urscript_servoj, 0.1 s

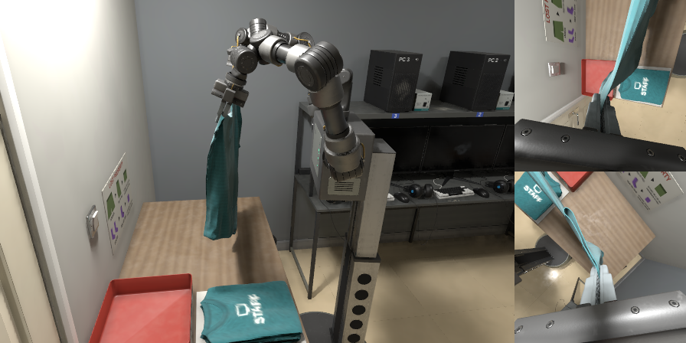R joints 163 18 -138 79 -77 64 -113, 493 -254 779, 21 12 -97, 92 -35 16, 3. L joints 160 25 -122 97 -76 41 -115, 497 235 739, 38 0 -93, -93 0 -38, 3. Torso joints 919. Base. Camera 332 1342 1025, 3 -92 -39, -100 -4 2
servoj([2.8456, 0.3058, -2.4123, 1.3845, -1.3416, 1.1112, -1.9808]) # right
rq_move(249) # right
servoj([2.7943, 0.4280, -2.1359, 1.6975, -1.3257, 0.7172, -2.0012]) # left
rq_move(249) # left
set_torso([0.919])
set_base([0.000, 0.000, 0.0000])

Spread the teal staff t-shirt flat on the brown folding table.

servoj([2.8461, 0.3081, -2.4130, 1.3857, -1.3419, 1.1104, -1.9816]) # right
rq_move(255) # right
servoj([2.7947, 0.4277, -2.1361, 1.6962, -1.3260, 0.7179, -2.0024]) # left
rq_move(255) # left
